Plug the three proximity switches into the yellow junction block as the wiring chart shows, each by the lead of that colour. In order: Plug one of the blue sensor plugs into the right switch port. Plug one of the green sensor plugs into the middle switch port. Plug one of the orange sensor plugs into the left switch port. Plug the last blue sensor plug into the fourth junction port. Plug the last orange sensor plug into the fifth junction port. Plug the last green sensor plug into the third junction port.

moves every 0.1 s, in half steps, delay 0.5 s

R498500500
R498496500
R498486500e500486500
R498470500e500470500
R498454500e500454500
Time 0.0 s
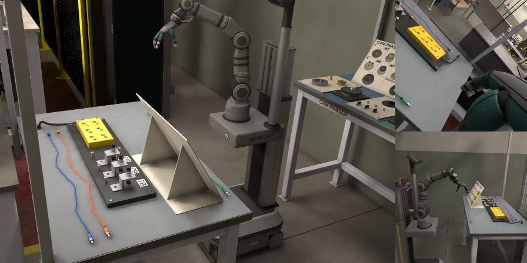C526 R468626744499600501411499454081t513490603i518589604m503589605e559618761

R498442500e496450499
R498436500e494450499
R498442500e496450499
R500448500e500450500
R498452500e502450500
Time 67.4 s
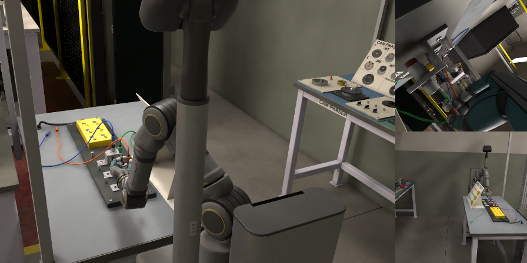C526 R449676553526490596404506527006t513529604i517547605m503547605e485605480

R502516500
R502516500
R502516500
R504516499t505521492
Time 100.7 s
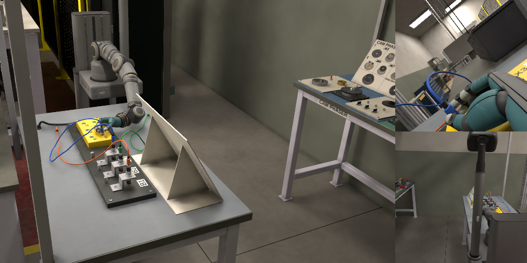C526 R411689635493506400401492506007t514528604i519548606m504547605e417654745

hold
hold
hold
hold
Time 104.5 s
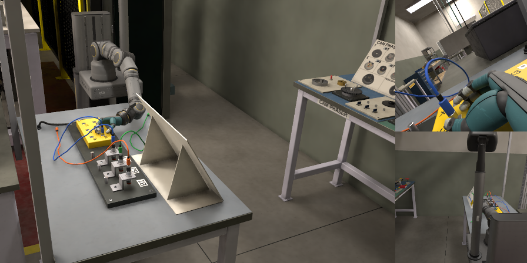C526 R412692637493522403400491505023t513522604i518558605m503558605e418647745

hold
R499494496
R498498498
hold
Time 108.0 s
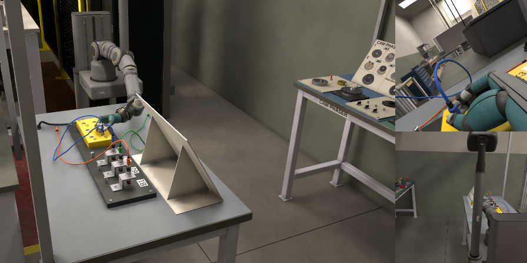C526 R412689635494523403400498506006t513529604i517547605m504548605e417645745

R502520500
R502522498
Rt498518493i500486494
Rt499518493
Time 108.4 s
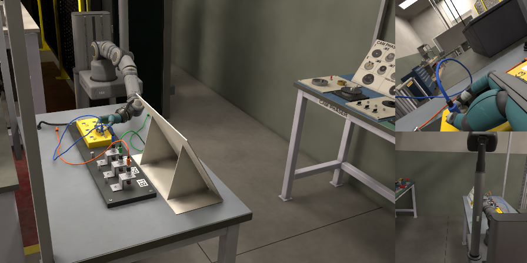C526 R411690635494522403400498506006t514530604i517548605m503548605e416646745

hold
hold
hold
R503516497t497518492i499485493
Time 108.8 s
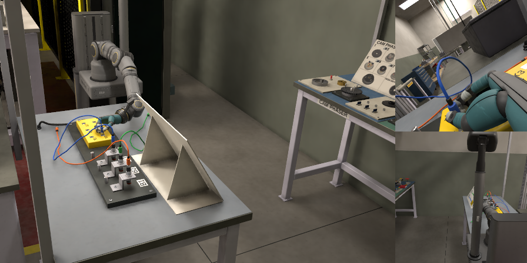C526 R411690635494521403400498506005t516531604i517548605m503548605e416647744

R505516497
R507516496t497519492m500491496
hold
R505512497
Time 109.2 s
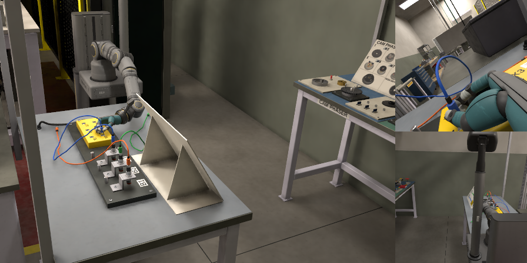C526 R411691635494522403400498506005t518531604i518548605m503548605e416648744

Rm501490496
hold
hold
R504508499t496514494i498488495m501492496
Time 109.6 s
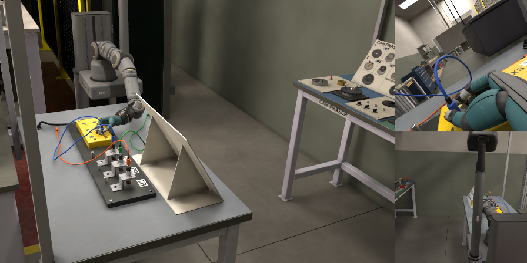C526 R412692635493522403400498506005t517531604i519548605m503549605e416649744

R504502499t496511496i498490496m501493497
R504498499t496509497i498492497
R502494500t497506498i499494498m500495498
R502494500t500502499i500498499m500498499
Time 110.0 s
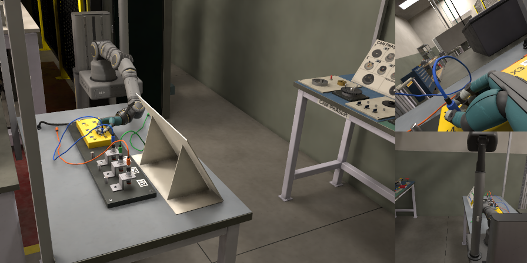C526 R412692635493522403400497506005t517531604i519548605m503549605e416649744

Rt501500500i501500500m499500500
Rt501499500i501501500m500501500
Rt501499500i501502500m500501500
Rt501498500i500502500m500502500
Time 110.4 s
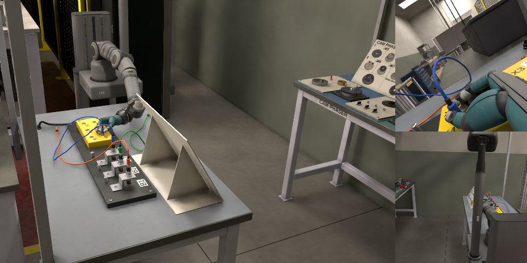C526 R412691635493522403400498506006t516530604i518548605m504550605e416648744

Rt500494500i500506499m500505499
Rt498494501i499508500m500507499
Rt497494500i499506500m500505499
Rm500502500
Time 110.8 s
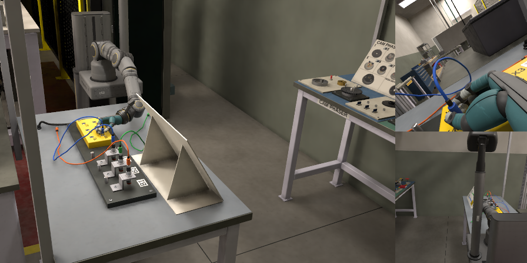C526 R412691635494523403400498506009t516529604i519550606m503552606e416647744

Rt498498500
R500498508
R500496518
R498490527
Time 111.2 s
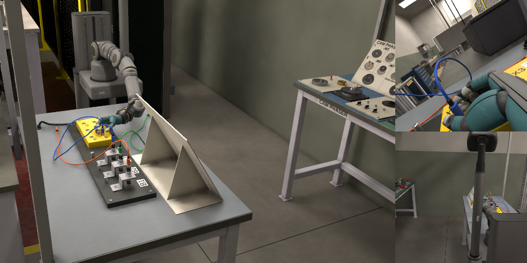C526 R413691635494523403400498506020t516524604i519556605m503557605e416647744

R492484530502500500500e521452522
R485480532516498498500
R475480534534496499500
R460480533552494497500
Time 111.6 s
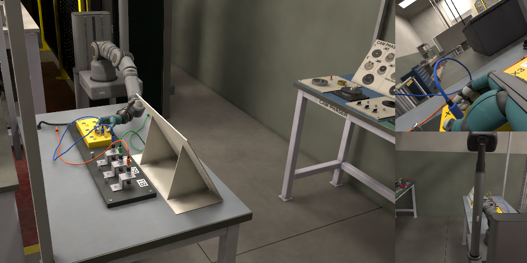C526 R413691635494522403400498506024t513521604i518558605m503558605e416647744

R449484530561492497500
R440486526565490498500
R431492523566488500500
R420496526564488502500
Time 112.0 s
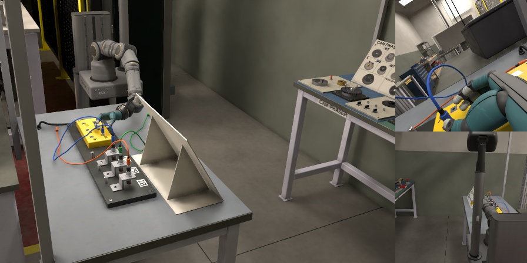C526 R411688641495527404400498505024t513521604i518558605m503558605e420638748

R404500529565486506500
R387502537564484512500
R372502543563482515500
R365502546561480515500
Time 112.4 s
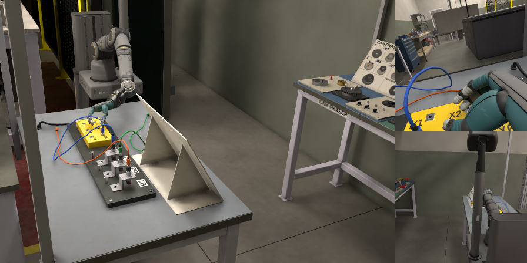C526 R402687647500560420400498499024t513521604i518558605m503558605e412621750

R367502548560480511500
R384506542557480508500
R407508535552482503500
R437514522541484501500
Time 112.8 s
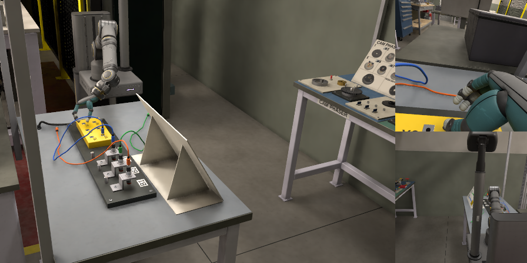C526 R385687654501586449401495489024t513521604i518558605m503558605e398611749

R459518511533488501500
R479520505521492502500
R488520503513496501500
hold
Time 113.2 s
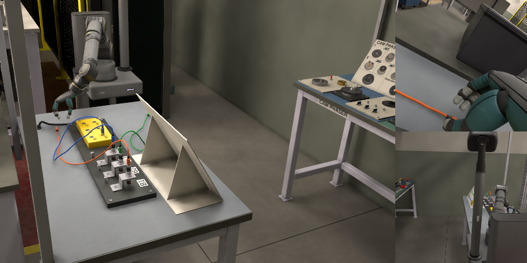C526 R362688662499598481403494475024t513521604i518558605m503558605e385608749

R498506500
hold
hold
R500520500
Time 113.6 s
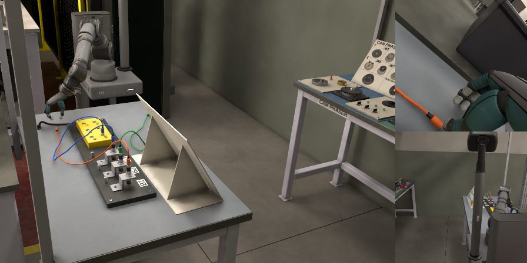C526 R355691665499600500405499468024t513521604i518558605m503558605e379611747

R502540500
R502554500e509522486
R502550498e509522486
R500540498e508520488
R500532498
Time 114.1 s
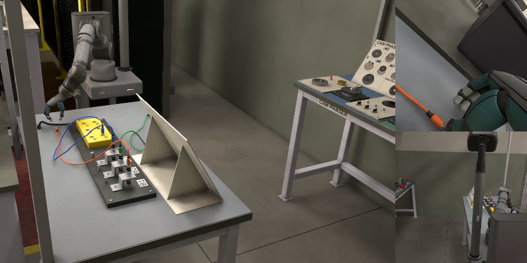C526 R354692665499600502405499468024t513521604i518558605m503558605e379612746

R500522498
R500514500
R500508500
hold
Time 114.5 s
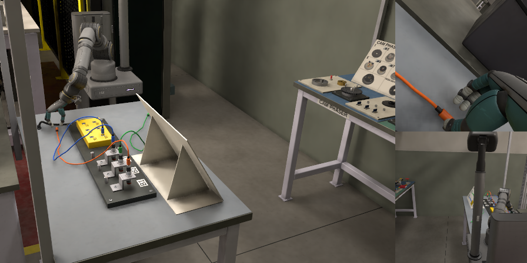C526 R355700665499600502405499468024t513521604i518558605m503558605e380615744

R500506500500498500500
Ri499500500
Rt499500500
Rt499502500i500497500m500497500
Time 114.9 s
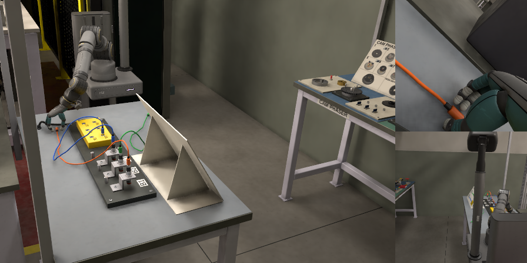C526 R355704665499600501405499468024t513521604i518558605m503558605e380618742

Rt500505500i500495500m500495500
hold
R498504500i500494500m500495500
R498504500t500505500i500495500m500495500
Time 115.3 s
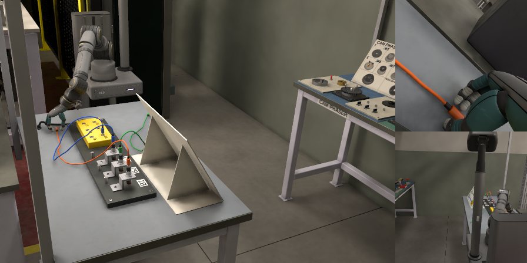C526 R355704665499600501406499467024t513521604i518558605m503558605e380617742

Rt500505500i500495500m500495500
R498502500t500505500i500494500m500495500
R500498502t500506500i500494500m500495500
R498494500t500503500i500494500m500495500
R498484500t500505499i500497499m500499499
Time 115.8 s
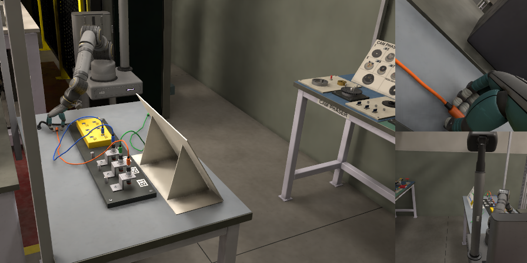C526 R355704665499600501406499467017t513523605i518553605m503553605e380617742

R498472500t500509497i500495497m500498498
R498462500t501513496i499494497m500498498
R498458500t501512496
R500460500t501512496i499492497m500495498
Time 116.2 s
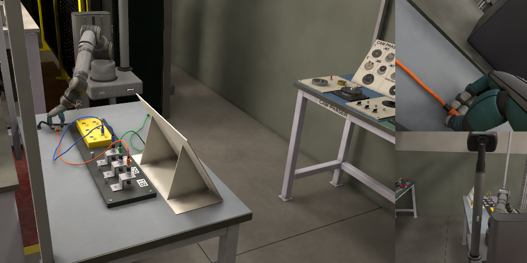C526 R355704665499600501406499467009t513526605i518548606m503548606e380617742

R502464500
Rt501511497i500491497
R500488500
hold
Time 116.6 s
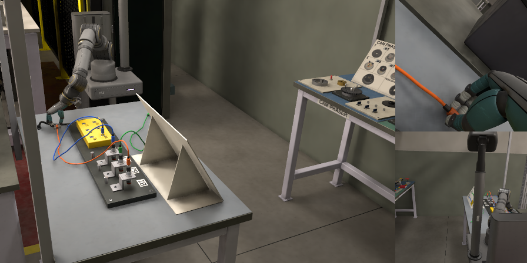C526 R354700665499600501406499467008t513528605i518547606m503548605e380615744

hold
hold
R504484499492502502500
R512466499484504502500
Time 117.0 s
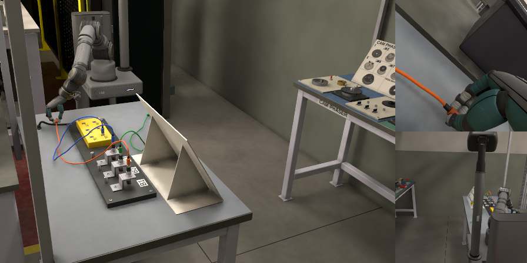C526 R354694665499600501406499467007t513528605i518547606m503547605e379612746

R527452502470506505500
R544448503460508505500
R562446501452510506500
R577446497446512504500
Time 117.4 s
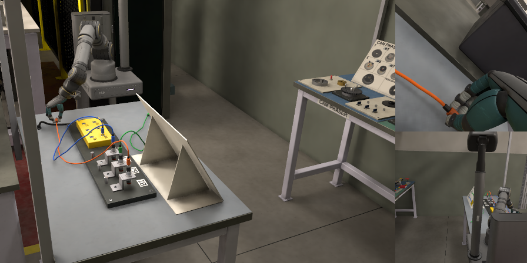C526 R354694665499600501406499467007t513527605i518547606m503547605e379612746

R588450491443514500500
R594456487440514497500
R595462483439516495500
R592468482439514491500
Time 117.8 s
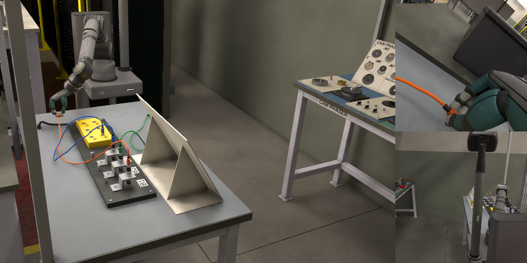C526 R360686665496598482405491471007t513527605i518547606m503547605e383606750

R585478479438512489500e561518505
R578488481438510489500
R570500482439510491500
R562510486439508491500
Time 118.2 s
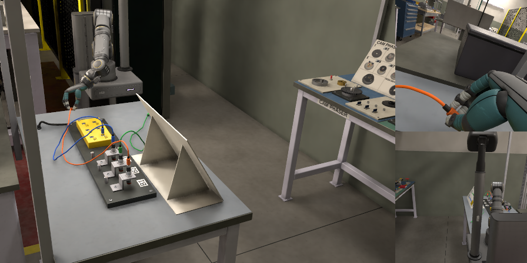C526 R375677662493586450403483484007t513527605i518547606m503547605e392601757

R552522486437504491500
R544532488437502491500
R534538488441502493500
R526540488447502493500
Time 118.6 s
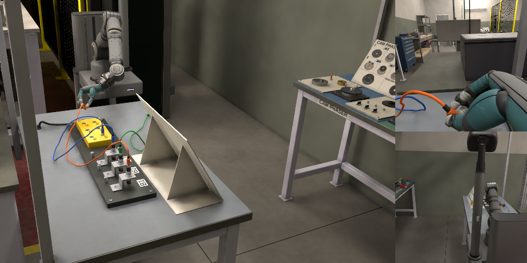C526 R390673658493562422401486497007t513527605i518547606m503547605e402603759

R519538485460500497500
R513536485471500498500
R507528486
R501522487493500497500
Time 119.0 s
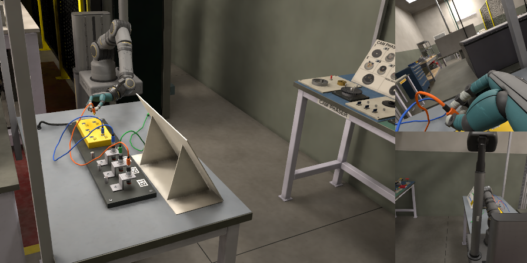C526 R400676655493530405400492504007t513527605i518547606m503547605e413613756

R498512492
R499506496
hold
hold
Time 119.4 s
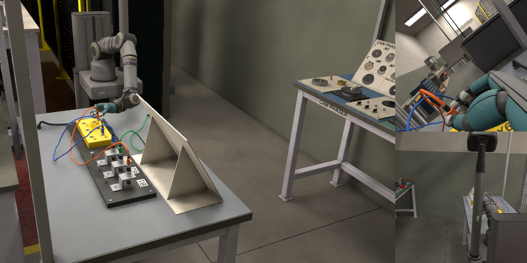C526 R404682652493506400400495506007t513527605i518547606m503547605e419626752

hold
R496506499
R496510499
R496512501
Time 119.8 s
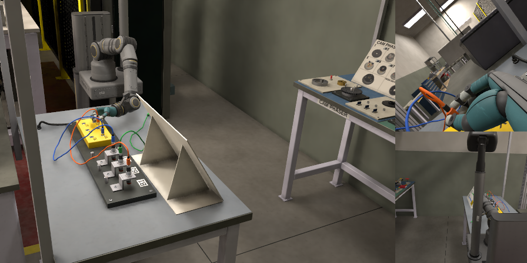C526 R404684651493505400400497506007t513527605i518547606m503547605e419630750

R498510500
R498510500
R500510500
R500508500
R500508500
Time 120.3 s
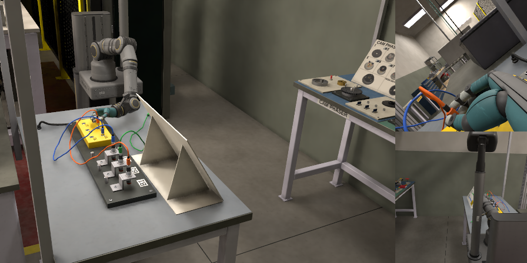C526 R403685651493505400400497506007t513527605i518547606m503547605e419631750

R498506500
hold
hold
R498502500
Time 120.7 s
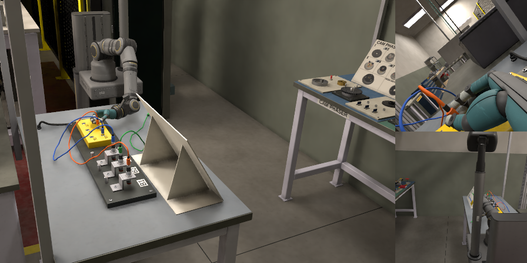C526 R403687651493505400400497506007t513527605i518547606m503547605e419632750

hold
hold
R500500502506500501500t501518493i498488495m501495498
R502500502510500500500t502524490i498484493m501493497
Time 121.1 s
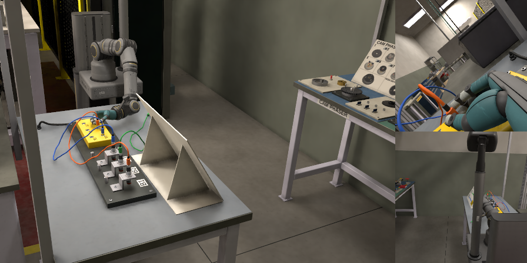C526 R403688651493505400400497506007t513527605i518547606m503547605e420633749

R503500503512500499500
R500500502510500500500m501492496
R502502502t502522491
R502506500
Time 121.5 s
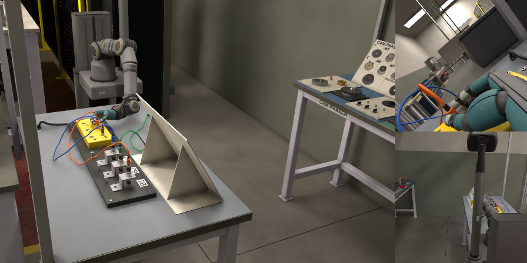C526 R403688651493505400400497506007t514527605i518547606m503547605e420633749

R502510502
R502512502
R502512500
R504514499t500522491
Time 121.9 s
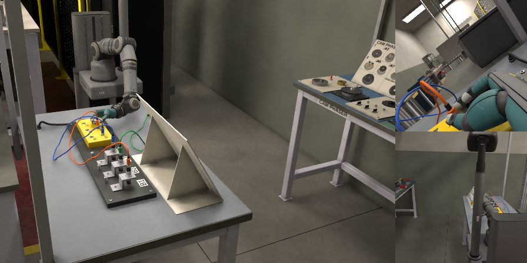C526 R403688651493511401400496506006t513529605i514547606m504547606e419631750

R502514500
R502516502
R504518499
R504516499
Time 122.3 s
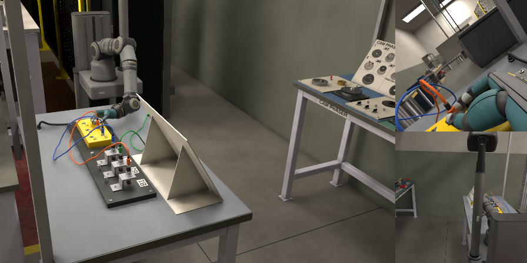C526 R403689652493511401400496506006t514529605i514547606m504547606e419631750

hold
Rt498522491
R502512500
hold
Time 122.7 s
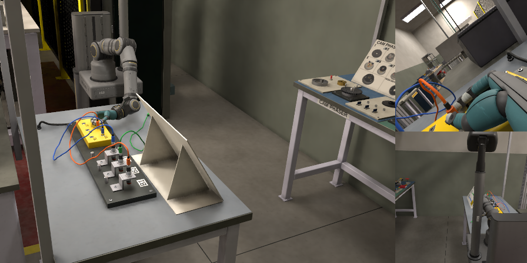C526 R403690652493511401400496506006t514529605i514547606m504547606e419632749

hold
R502508500t496518493i503486494m499493496
R502504500t496515494i503488495m499494497
R502498500t495513495i502489496
R502494500t496509497i499493497m500496498
R502494500t499504499i499498499m500499499
Rt501500500i499501500m501500500
